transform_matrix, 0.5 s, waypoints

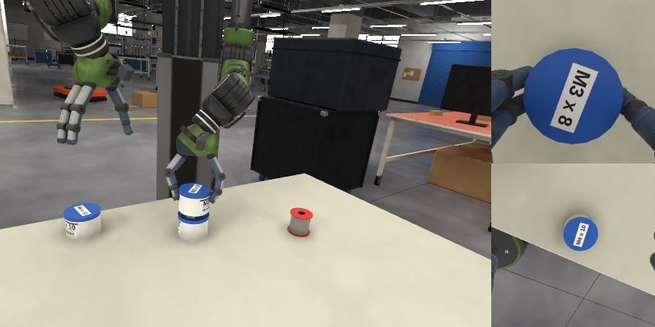R 590 60 1005, 9 6 -99, 97 -22 7, 126, tips 0 -75 146, 12 74 147, -12 74 147. L 534 240 876, 26 8 -96, 28 -96 0, 59, tips 0 39 145, 12 -38 147, -12 -37 147. Camera 1125 421 1163, -94 -12 -32, -16 98 10
right matrix: 0.212 0.973 0.086 0.590 0.974 -0.217 0.056 0.060 0.073 0.072 -0.995 1.005; gripper: 0.126; thumb: 0.000 -0.075 0.146; index: 0.012 0.074 0.147; middle: -0.012 0.074 0.147
left matrix: 0.924 0.277 0.263 0.534 0.266 -0.961 0.077 0.240 0.274 -0.001 -0.962 0.876; gripper: 0.059; thumb: 0.000 0.039 0.145; index: 0.012 -0.038 0.147; middle: -0.012 -0.037 0.147

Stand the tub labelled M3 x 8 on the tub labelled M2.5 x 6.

right matrix: 0.212 0.973 0.087 0.590 0.974 -0.217 0.057 0.060 0.074 0.073 -0.995 1.005
left matrix: 0.924 0.276 0.265 0.534 0.265 -0.961 0.078 0.239 0.276 -0.001 -0.961 0.865; gripper: 0.044; thumb: 0.000 0.014 0.139; index: 0.012 -0.017 0.143; middle: -0.012 -0.016 0.143
